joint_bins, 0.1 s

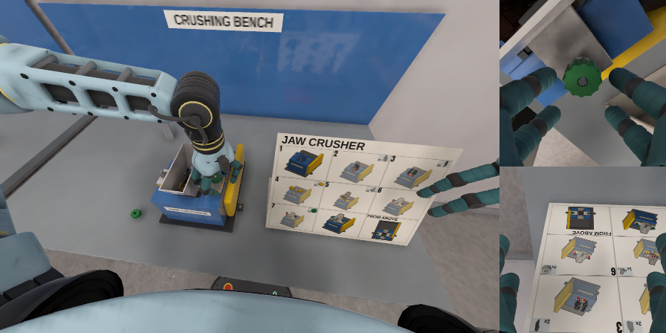R joints 90 99 -56 131 114 -115 -53, 284 -369 271, 0 0 -100, 0 100 0, 112, tips 19 -66 131, 19 66 131, -19 66 131, -19 -66 131. L joints -55 140 69 127 -67 77 37, 347 102 181, 0 0 -100, 75 -66 0, 40, tips 19 28 131, 19 -28 131, -19 -27 131, -19 28 131. Torso joints 629. Camera 127 5 541, 60 5 -80, 9 -100 0

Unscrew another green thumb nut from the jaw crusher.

128 128 128 128 128 128 128 255 128 128 128 128 128 128 128 128 128 128 128 128 128 128 128 128 128 128 128 45 128 128 128 128 128 128 128 128 128 128 128 128 128
